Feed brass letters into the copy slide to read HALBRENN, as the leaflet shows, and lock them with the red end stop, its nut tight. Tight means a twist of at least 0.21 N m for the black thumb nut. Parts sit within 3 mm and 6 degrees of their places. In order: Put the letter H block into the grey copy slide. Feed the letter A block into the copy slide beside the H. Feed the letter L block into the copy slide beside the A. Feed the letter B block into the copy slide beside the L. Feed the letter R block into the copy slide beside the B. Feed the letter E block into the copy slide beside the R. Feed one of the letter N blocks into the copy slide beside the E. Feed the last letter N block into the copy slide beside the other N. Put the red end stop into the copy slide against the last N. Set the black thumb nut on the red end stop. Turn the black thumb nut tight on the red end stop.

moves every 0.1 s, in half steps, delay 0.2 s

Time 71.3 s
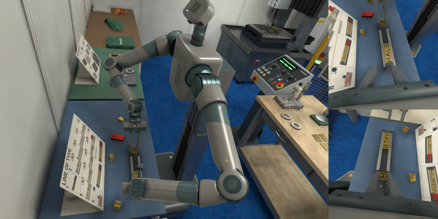C540 R489749447509587451402500481029e440669549 L495740385491587549598500519046e580650343

hold
hold
R500506502
R498516502
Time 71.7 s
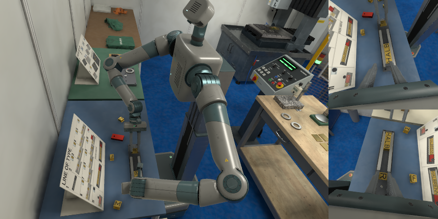C540 R490749447510587452402500480029e440668549 L495740385491587549598500519046e580650343

R500522502
R502522500
R502516500
R502510498
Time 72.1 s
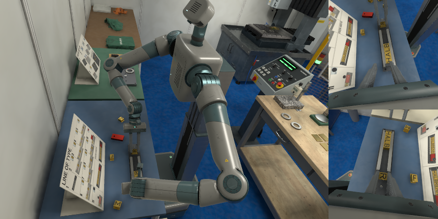C540 R489752447510587452402500480029e441670549 L495740385491587549598500519046e580650343

R503504494
R504500491
R505500483500502500500
R507498475
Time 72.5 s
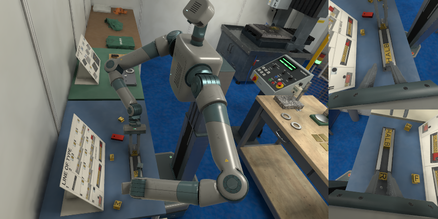C540 R489754446510587452402500480029e441671548 L495740385491587549598500519046e580650343

R510498459
R513498445
R516500426e518502426
R519500414e523500415
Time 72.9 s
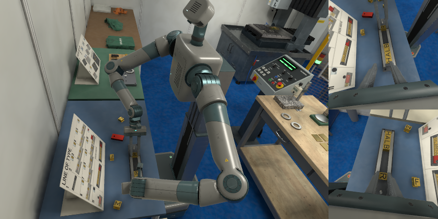C540 R491754440509587452402500481029e443672542 L495740385491587549598500519046e580650343

R519500414e525498415
R517500422
R514500440
R510500457
